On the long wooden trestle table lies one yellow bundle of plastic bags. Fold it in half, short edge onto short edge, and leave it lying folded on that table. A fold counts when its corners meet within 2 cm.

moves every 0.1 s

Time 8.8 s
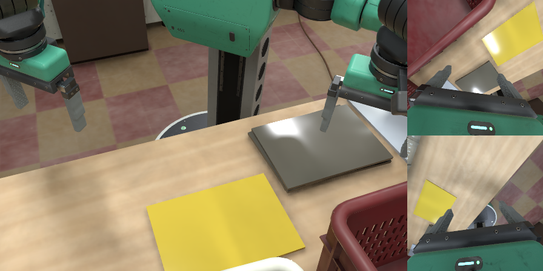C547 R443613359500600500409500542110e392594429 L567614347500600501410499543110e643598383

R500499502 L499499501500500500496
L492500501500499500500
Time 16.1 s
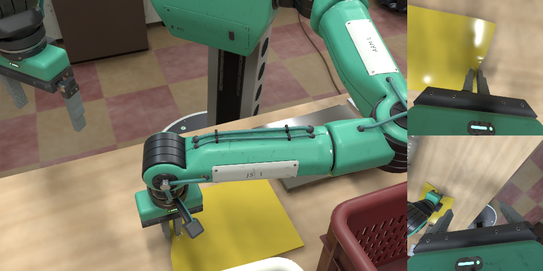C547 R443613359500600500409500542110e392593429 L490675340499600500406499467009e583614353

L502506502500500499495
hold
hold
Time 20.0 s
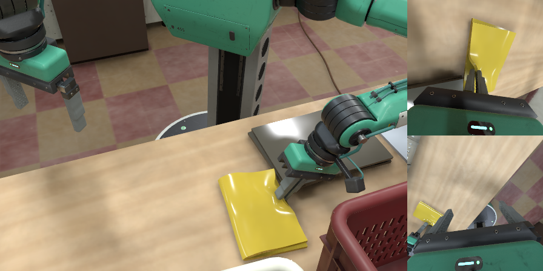C547 R443613359500600500409500542110e392594429 L546671359459591490412458477004e654605397

L501501502
hold
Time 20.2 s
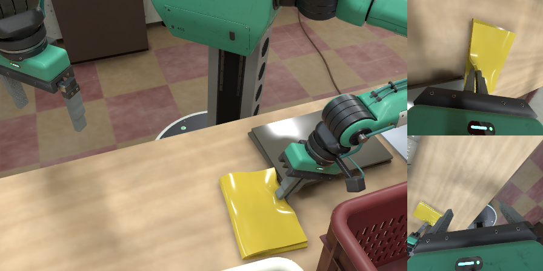C547 R444613359500600500409500542110e392593429 L546671360459591489412458477004e654605398

L500500501
L499500501500500500515
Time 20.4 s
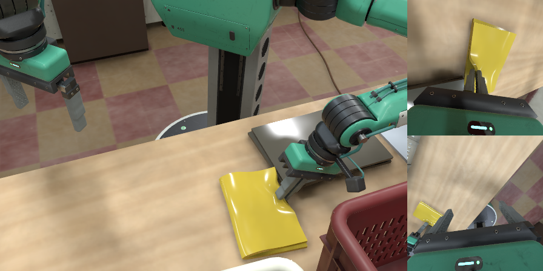C547 R444613359500600500409500542110e392594429 L546671360459591489412458477005e654605398

L499499501500500500510
L500498501500500500507
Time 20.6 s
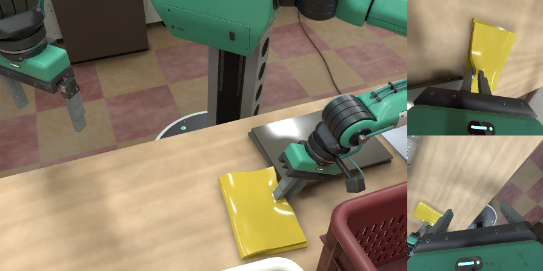C547 R444613359500600500409500542110e392594429 L546672360459591489412458477015e654605397

L501497501
L502496502
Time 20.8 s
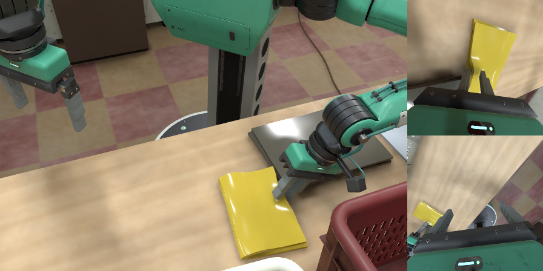C547 R444613359500600500409500542110e392594429 L546671360459591489412458477022e654605398

L506494503
L510491504500500499507
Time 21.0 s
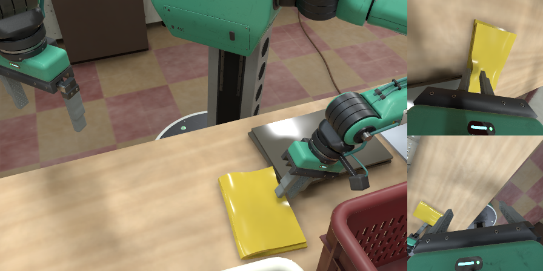C547 R443613359500600500409500542110e392593429 L548670360459591489412458477029e655604399

L512487504501500496500
L511483504502500492540
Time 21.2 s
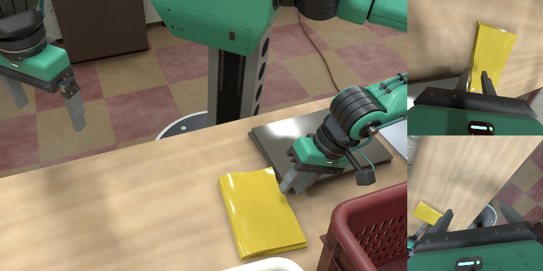C547 R443613359500600500409500542110e392593429 L551667361462592490411461476039e656603401

L510472503503500488540
L510461503503500486540
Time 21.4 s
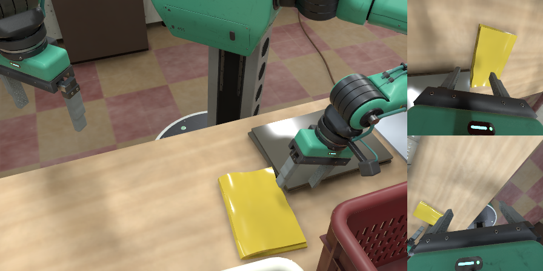C547 R444613359500600500409500542110e392594429 L553660361471595492408470476069e656603400

L508455503503500487535
L506454503503500489537
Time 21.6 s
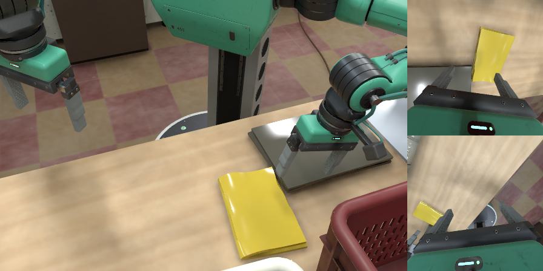C547 R443613359500600500409500542110e392594429 L554651362479598495406479475105e654602397

L504459502502500491500
Re501499499 L502468502501500493500e489494484
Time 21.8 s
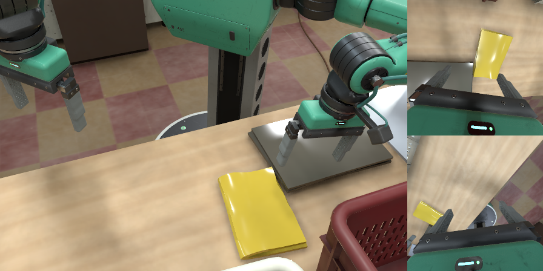C547 R444613359500600500409500542110e392593429 L555643362485599496404484475109e651602393

L501482501
L500493501
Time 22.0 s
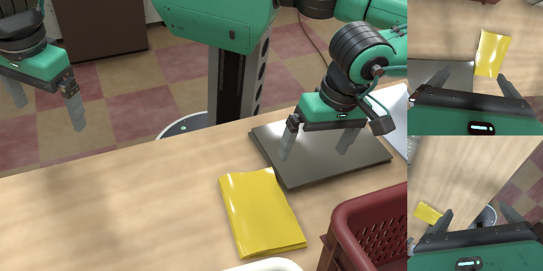C547 R443613359500600500409500542110e392593429 L555640362487599496404487475109e650600391

hold
hold
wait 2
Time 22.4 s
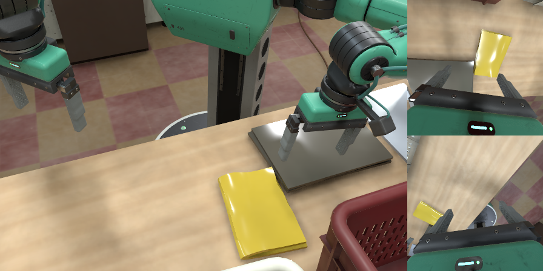C547 R443613359500600500409500542110e392593429 L555640362487599496404487475109e650600391

hold
L499499501
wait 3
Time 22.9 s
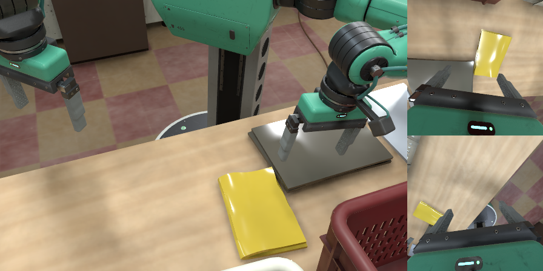C547 R443613359500600500409500542110e392593429 L555640362487599496404487475109e650600391

L493505507501500499480
L487512513501500497460
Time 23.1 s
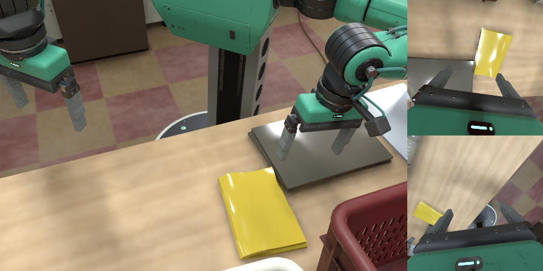C547 R444612359500600500409500542110e392593429 L553642363488599497404488475093e649601390

L481520517501501496460
L479526520501501496460
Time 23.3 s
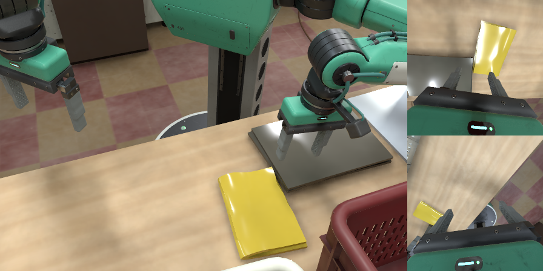C547 R443613359500600500409500542110e392593429 L549647367491600498403491475053e646602386

L480530519501500496460
L482533518501500495460
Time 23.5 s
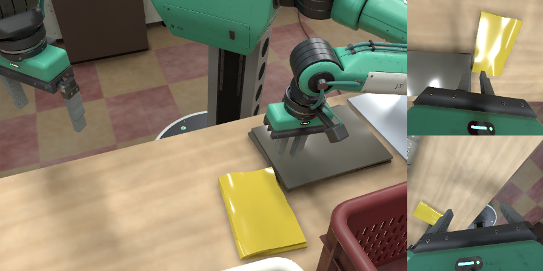C547 R443613359500600500409500542110e392593429 L545654371495600499403495475013e641605381

L485535515501500495477e479513480
L488536512501500496500e481512484
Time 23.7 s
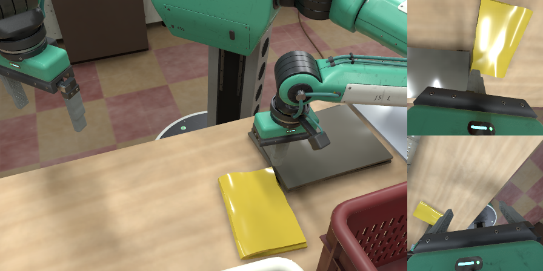C547 R443613359500600500409500542110e392593429 L542662374499600500403499475000e637607377

L492530508
L495521505
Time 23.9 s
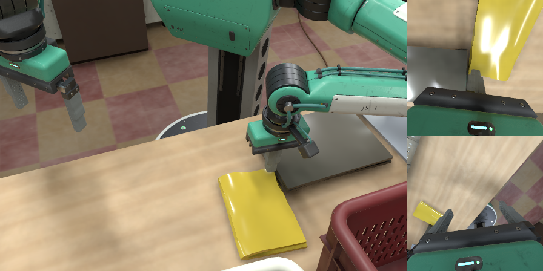C547 R443613359500600500409500542110e392593429 L541668375500600500403500475000e634610375

L498511503
hold
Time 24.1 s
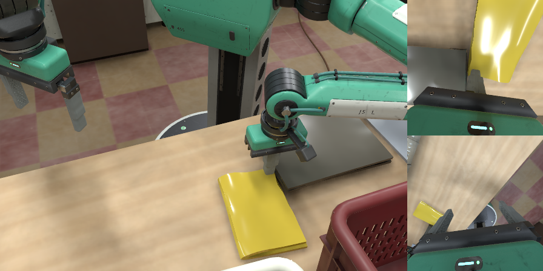C547 R444612359500600500409500542110e392593429 L540670375500600500403500475000e633611374

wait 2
L500500501
L500502501
